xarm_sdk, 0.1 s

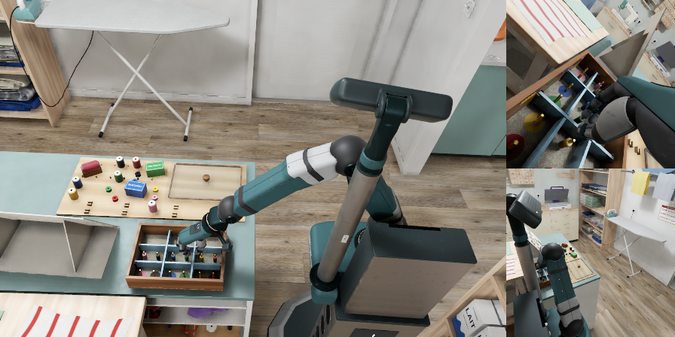R 13 574 70, 2 2 -100, -8 100 2, 11, tips 15 34 124, 21 59 125, 4 60 125. Base. Camera -604 412 1133, 68 -1 -73, 5 -100 6
arm.set_servo_cartesian([12.8, 574.0, 69.6, 178.8, 1.1, -175.3])
arm.set_gripper_position(93)
arm.move_thumb(15.0, 34.0, 124.4)
arm.move_index(20.7, 59.4, 125.1)
arm.move_middle(3.9, 59.7, 125.2)
base.move(0.0, 0.0, 0.0)

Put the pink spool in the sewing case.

arm.set_servo_cartesian([12.7, 574.3, 76.9, 178.7, 0.9, -175.5])
arm.set_gripper_position(151)
arm.move_thumb(15.0, 29.5, 124.4)
arm.move_index(20.7, 63.9, 125.1)
arm.move_middle(3.9, 64.2, 125.2)
